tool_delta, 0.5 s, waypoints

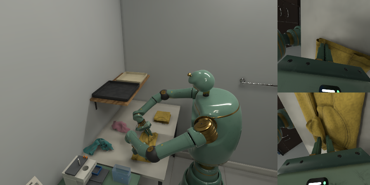R 66 981 1188, 50 85 -16, -81 52 26, 16. L 30 989 937, 54 82 -17, -78 57 25, 2. Base. Camera 1010, -1 43 90, 100 3 0

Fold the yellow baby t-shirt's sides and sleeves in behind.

R500507482500500500500 L500499500500500500501 B500500500
